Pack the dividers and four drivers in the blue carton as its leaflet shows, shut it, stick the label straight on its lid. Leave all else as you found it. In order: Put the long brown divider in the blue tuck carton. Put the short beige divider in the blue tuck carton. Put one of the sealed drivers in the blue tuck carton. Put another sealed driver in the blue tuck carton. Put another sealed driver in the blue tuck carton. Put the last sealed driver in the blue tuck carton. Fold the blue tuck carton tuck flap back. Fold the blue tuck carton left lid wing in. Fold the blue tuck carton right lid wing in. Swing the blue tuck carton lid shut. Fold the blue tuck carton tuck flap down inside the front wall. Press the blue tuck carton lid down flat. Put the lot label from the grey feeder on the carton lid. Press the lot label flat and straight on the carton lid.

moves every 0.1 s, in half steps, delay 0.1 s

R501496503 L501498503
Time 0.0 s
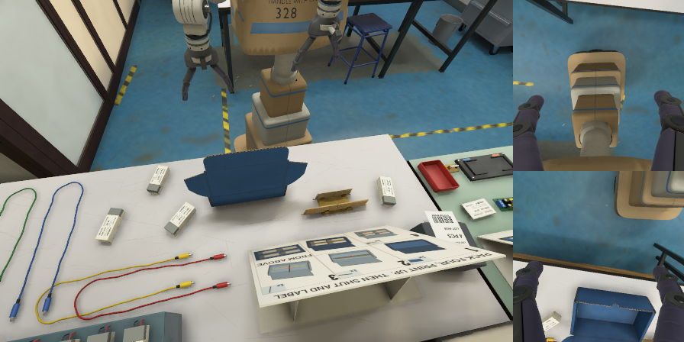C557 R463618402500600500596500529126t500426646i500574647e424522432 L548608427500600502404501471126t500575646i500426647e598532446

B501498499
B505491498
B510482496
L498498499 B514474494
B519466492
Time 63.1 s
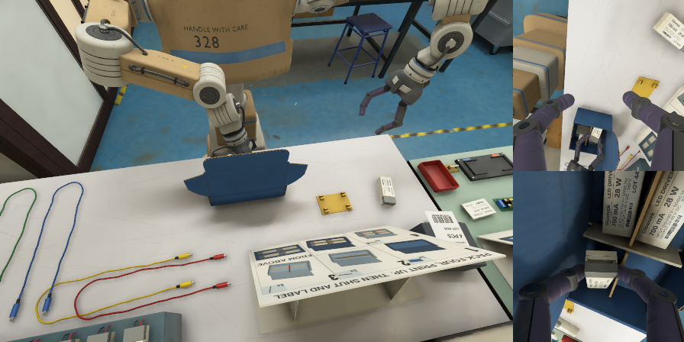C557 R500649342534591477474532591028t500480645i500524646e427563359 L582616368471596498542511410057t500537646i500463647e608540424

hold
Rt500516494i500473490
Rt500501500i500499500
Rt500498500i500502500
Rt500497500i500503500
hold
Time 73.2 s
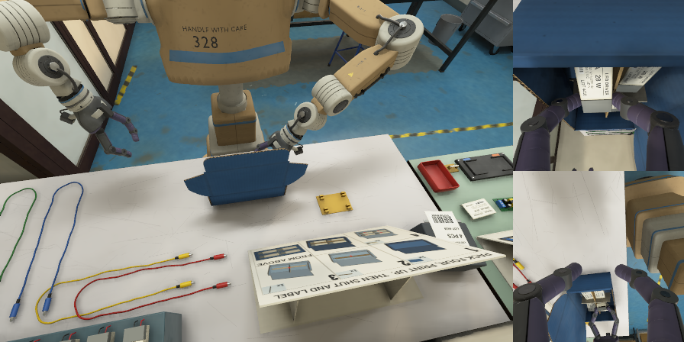C557 R415622351530595499506500600038t500472646i500527647e351552384 L500650352438578487521500402031t500522646i500474647e585573391

hold
Lt500501500i500497500
Li500497500
L501492503
L501470503i500497500e499476497
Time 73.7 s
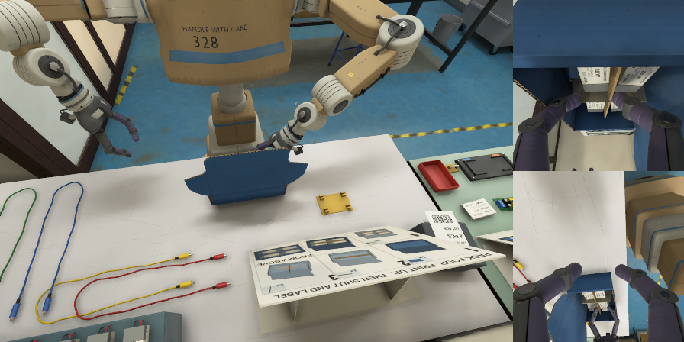C557 R415622351530595499506500600038t500472646i500527647e351552384 L500651352438578487521500402036t500525646i500472647e585573391

L500442504i500497500
L499422513t500502500i500501500
L498414523t500503500i500502500
L497426525
L498448523
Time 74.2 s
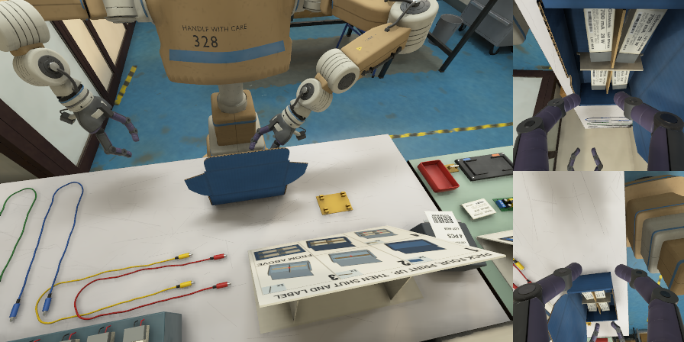C557 R415622351530595499506499600038t500472646i500527647e351551384 L499634355438577486522500402039t500527646i500471647e587563392

L499470515i500501500
hold
L501496503
hold
hold
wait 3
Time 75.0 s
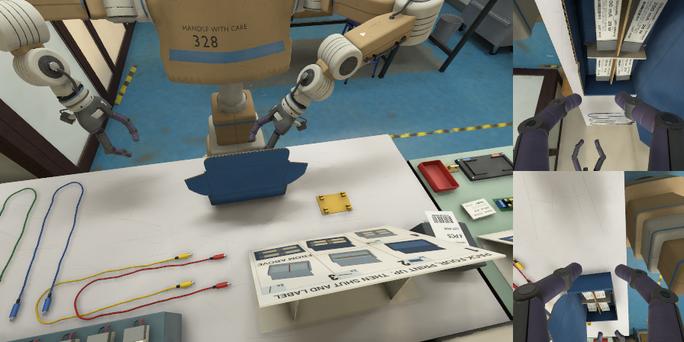C557 R415622351530595499506500600038t500472646i500527647e351551384 L499629357438578487521500402039t500528646i500472647e589559393

hold
B495501504
B483502515
B468502527
B459502536
B460503535
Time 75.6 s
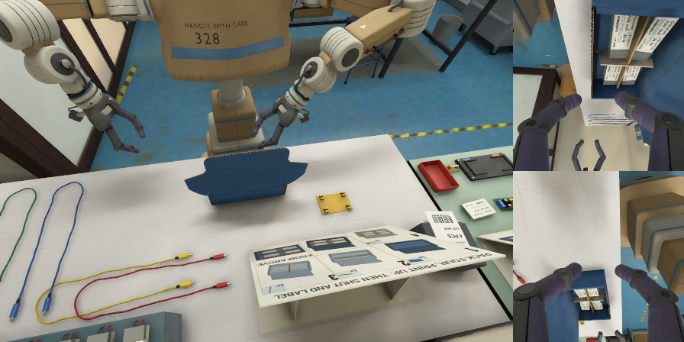C557 R419622357530595500501499600038t500472646i500527647e353551387 L503629367439578483526500404039t500528646i500472647e590559405

B468503528
B484501513
hold
L500500494
hold
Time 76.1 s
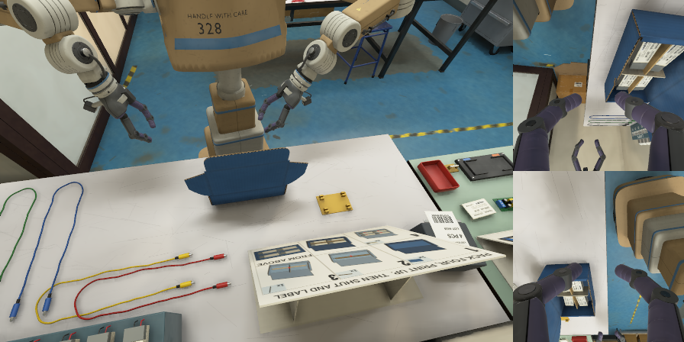C557 R424622364530595502494499600038t500472646i500527647e358551389 L507629380440578479533500405039t500528646i500472647e591559426

hold
hold
hold
hold
hold
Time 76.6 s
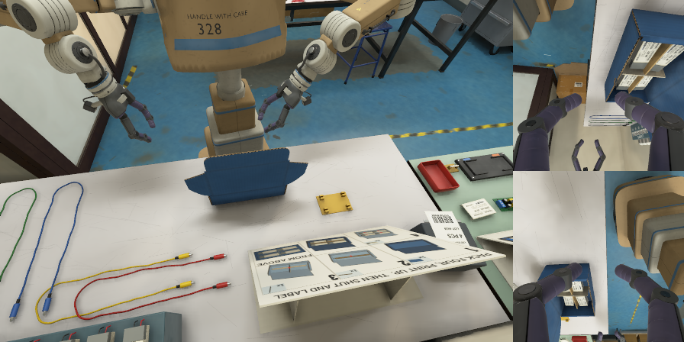C557 R424622364530595502494500600038t500472646i500527647e357551390 L507629380440578479533500405039t500528646i500472647e592559427

hold
hold
R518492498515512501500t500504500i500494499 L537496488497500503500t500496500i500505500
R533488493531526503500e553474463 L575494473494502504500
R547486490543534506500t500504500i500494500e571464455 L602492452492502505500t500496500i500505500
R547484490547538507500t500501500i500499500e577468457 L602490435489502506500i500504499
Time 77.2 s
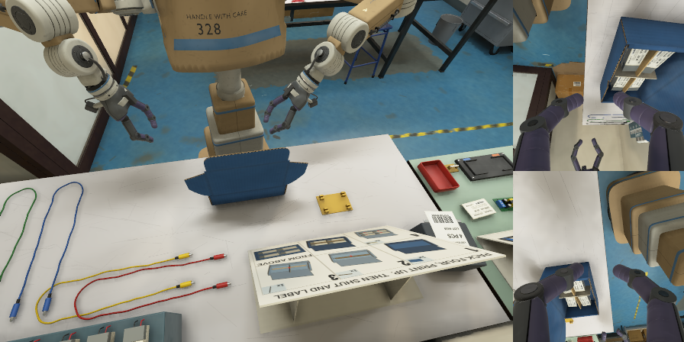C557 R427621363530595510503489599032t500475646i500524646e362549386 L514629377439576478532499405032t500525646i500476647e595560430

R543486489549540506500t500507498i500490497e576486459 L587488418488502508500t500488496i500517494
R540490490549540506500t500502500i500499500e577496461 L572488403486502508500t500496499i500506498
R540490490549540506500t500505499i500491498e578500466 L555488391487502506500t500490497i500515495
R540488490549540506500t500499501i500503501e579504468 L541490387487502506500t500505502i500493503
R538488489548540504500e581510473 L524490404490500505500
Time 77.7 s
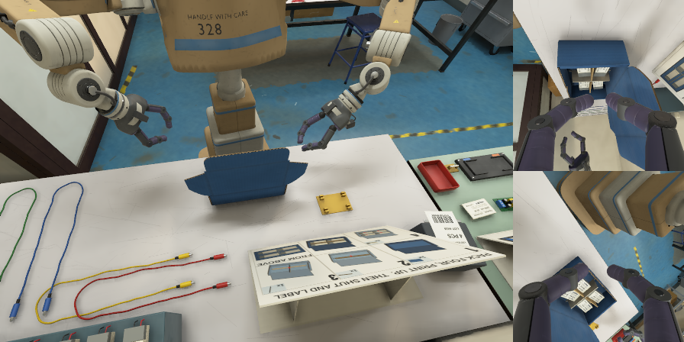C557 R439618360533586539538450578020t500480645i500517645e381545376 L535626353433569473530491405011t500516644i500488643e594561428

R537488488547540505500t500498501e580514477 L511492432492500503500i500490504
R535488488547540505500i500503501 L500494466t500502501
R534488485547538505500 L499496491498498499500
R532490483548540504500e569542484 L499496502
R529490479547540505500e538546489
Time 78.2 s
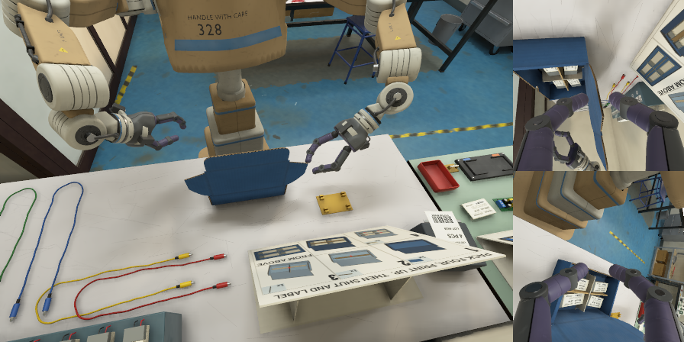C557 R449615355548565559561427531024t500479646i500520646e401549370 L539625338431566470529487405024t500521646i500480647e582563419

R523490479549540506500e514552491
R521488478550540504500e500556494
R518488475548540504500e493558495
R516488470550542504500e492560499
R512490468550542504500e490558498
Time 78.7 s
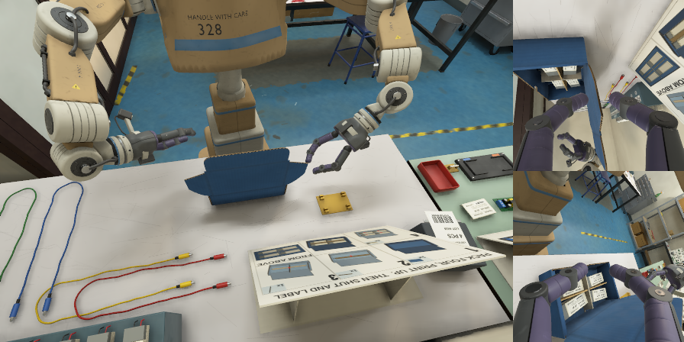C557 R456612348567541562566430475025t500479646i500521647e405561368 L539625337431566469530487405024t500521646i500480647e583563419

R510490468550542504500e485552501
R509490465549542506500e481546505
R507488464547542505500e487538506
R506490464547542505500
R506488464547542505500
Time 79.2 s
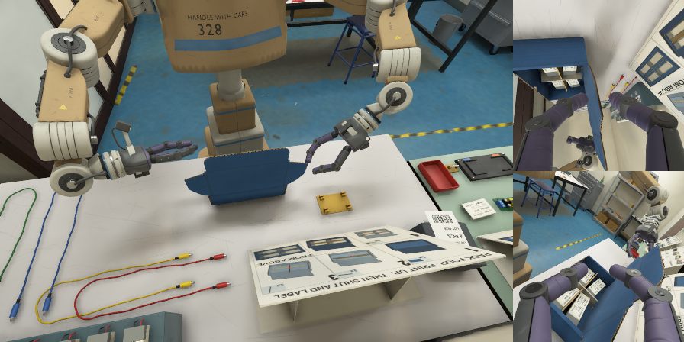C557 R460609337586520548551456427025t500479646i500521647e401572368 L539625337431566469530487405024t500521646i500480647e583563419

R508488462547542505500
R509486465547540505500
R508488473539532504500
R505488481529524503500
R503492493515512501500
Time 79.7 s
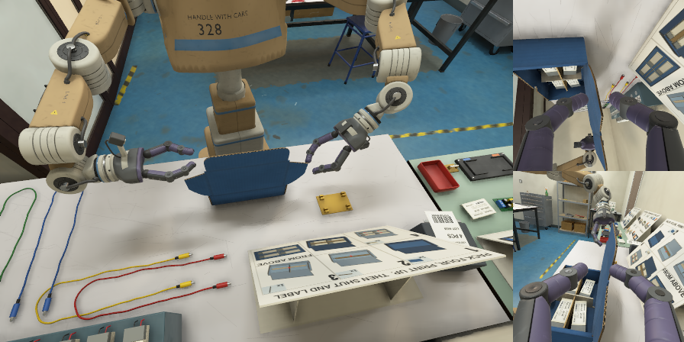C557 R461607326597510521522494403025t500479646i500521647e404576369 L539625337431566469530487405024t500521646i500480647e583563419

hold
R500496504500500500500
hold
R500496506
hold
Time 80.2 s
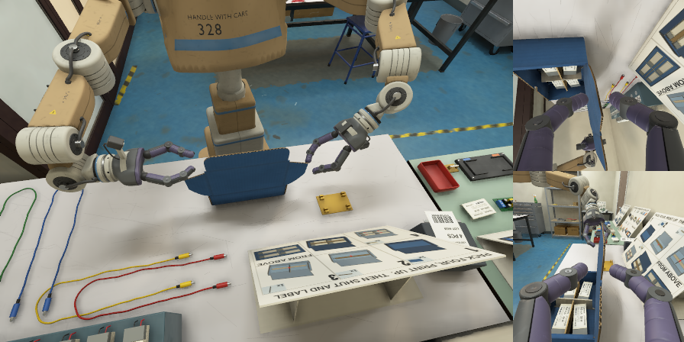C557 R462607324598509517517501401025t500479646i500521647e405576369 L539625337431566469530487405024t500521646i500480647e583563419

hold
R501496509
R503494510 L498498506
R503494510
hold
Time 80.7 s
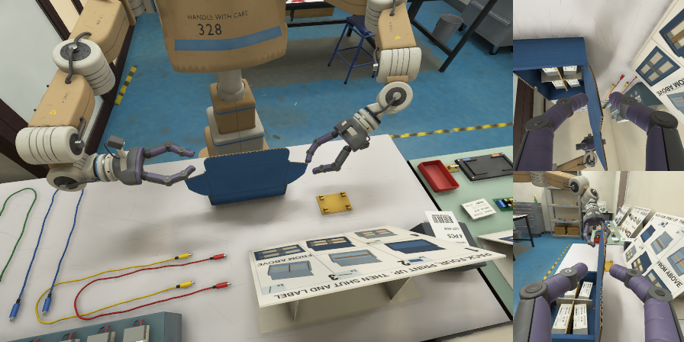C557 R462607324598509517517501401025t500479646i500521647e405576369 L539625337431566469530487405024t500521646i500480647e583563419

hold
R504496506
R524498509e510504502
R545500515e522504500
R552502516e525506501
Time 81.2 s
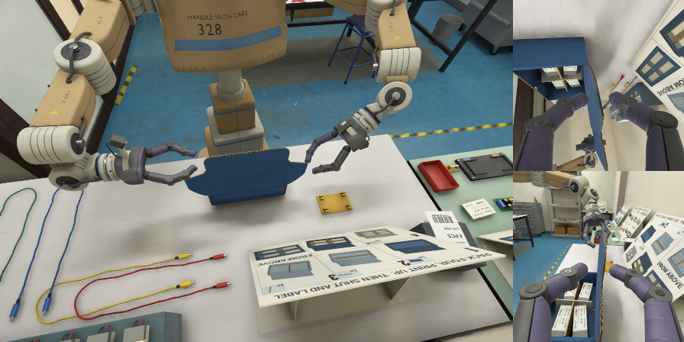C557 R464606325598509517517501401025t500479646i500521647e406576369 L538625338431566469530487405024t500521646i500480647e583563419

R542502512497502501500e521504502
R525498507
R508496507
L499498504
hold
